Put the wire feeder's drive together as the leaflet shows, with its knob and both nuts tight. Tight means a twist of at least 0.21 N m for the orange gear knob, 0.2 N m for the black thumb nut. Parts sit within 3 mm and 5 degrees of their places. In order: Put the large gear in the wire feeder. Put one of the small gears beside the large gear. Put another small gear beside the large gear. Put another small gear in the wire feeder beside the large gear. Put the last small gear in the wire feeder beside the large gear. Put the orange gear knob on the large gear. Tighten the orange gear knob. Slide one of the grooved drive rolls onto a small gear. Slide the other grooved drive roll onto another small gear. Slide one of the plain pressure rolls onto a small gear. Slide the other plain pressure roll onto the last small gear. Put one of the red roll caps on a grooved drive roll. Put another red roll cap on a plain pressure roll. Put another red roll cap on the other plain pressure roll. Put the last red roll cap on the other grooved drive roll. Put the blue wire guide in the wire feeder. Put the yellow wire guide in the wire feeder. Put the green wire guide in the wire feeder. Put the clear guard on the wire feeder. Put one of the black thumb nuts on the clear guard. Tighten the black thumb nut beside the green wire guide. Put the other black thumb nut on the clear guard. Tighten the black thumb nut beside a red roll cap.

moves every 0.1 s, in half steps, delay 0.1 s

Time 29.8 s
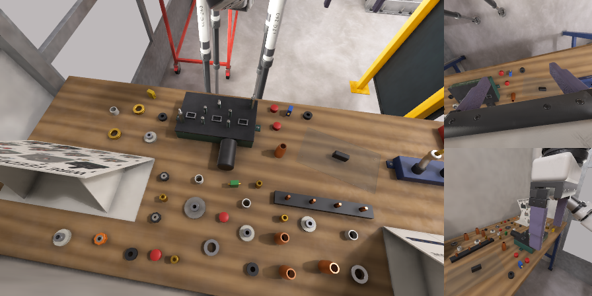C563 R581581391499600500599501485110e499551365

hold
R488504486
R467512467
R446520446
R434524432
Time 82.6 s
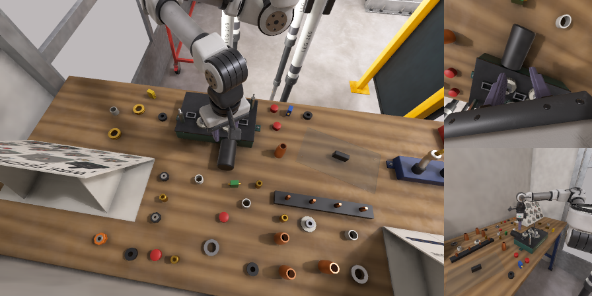C563 R505632322500600500409500460042e454568397

R578508424500524500500
R578508424498526498500
R578508424498526498500
R578508422500524500500
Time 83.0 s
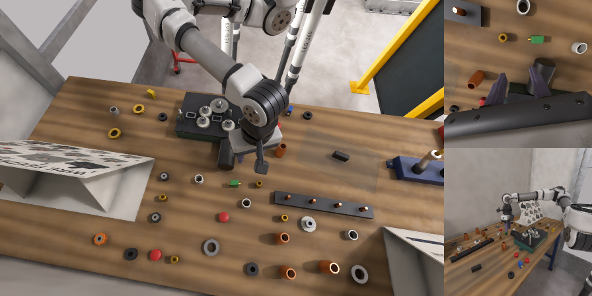C563 R521634305500600500403500478042e463566374

R578508422500524500500
R578508424498524498500
R578508424498526498500
R576510424498526500500
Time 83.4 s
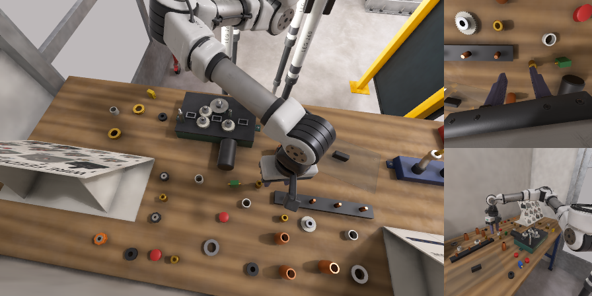C563 R538636288500600500400500496042e477567355

R574510424500524500500
R570508428500522500500
R560506440498516500500
R547504453498510498500
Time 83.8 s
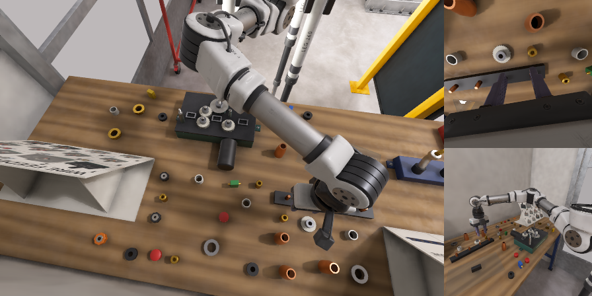C563 R553637273500600501401499512042e493570341

R525504473498506498500
R508502490
hold
hold
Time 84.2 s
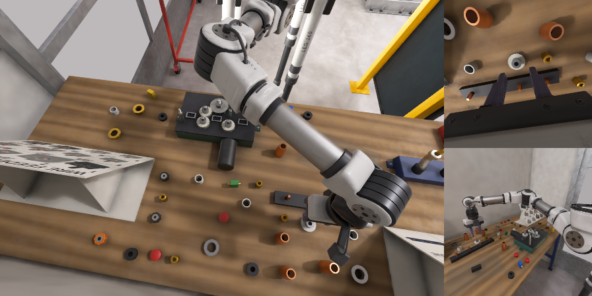C563 R557638270500600500401500515042e497571338

R502520496
R504542492
R504550494
R502546496
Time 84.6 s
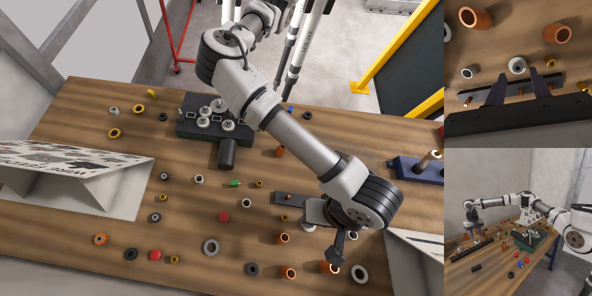C563 R557644269500600500401500515042e497574337

R502536498
R500526500
R500514500
hold
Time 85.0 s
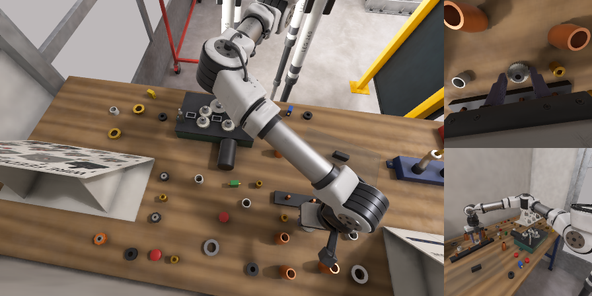C563 R557651268500600500401500515042e498578336

R500500500
R500500500500500500469
hold
hold
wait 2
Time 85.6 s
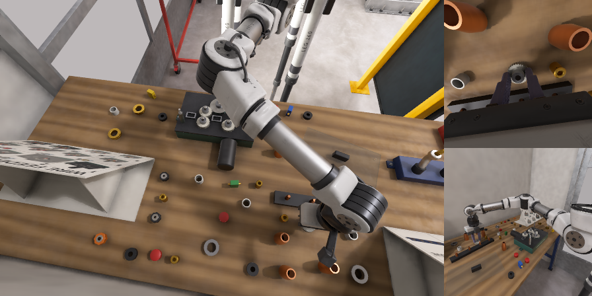C563 R557651268500600500401500515021e498578336

hold
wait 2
R500470500
R498440504
R489422518500508500500
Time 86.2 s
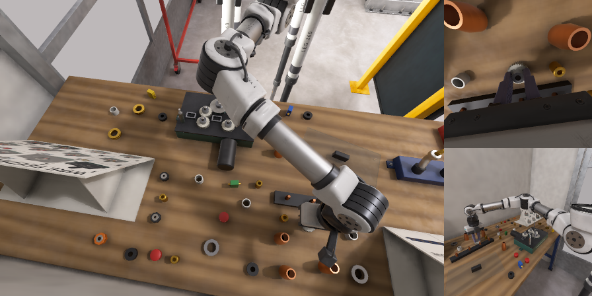C563 R557647268500600500401501515021e497575337

R477422537502518500500
R460438559502524500500
R448462578500524500500e430468558
R442478586500524500500e420498560
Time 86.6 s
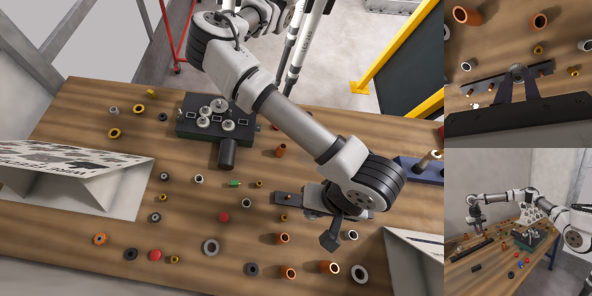C563 R553633276500600500403500526021e491567343

R443486588502524500500e424502564
R443490588502524500500e428508566
R441488590502522500500e430514570
R441488590502522500500e434506578
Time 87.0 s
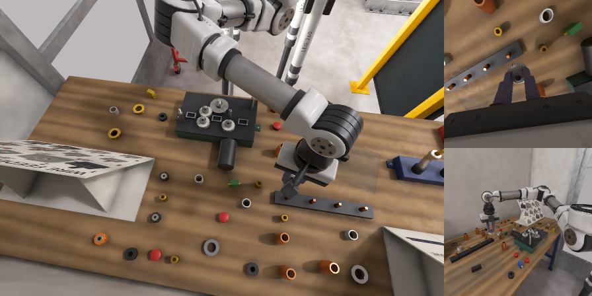C563 R541629295500600499410501543021e474566358

R443490590502524500500e444492586
R443490590502524500500e451488591
R440490588502524500500
R440488588502524500500
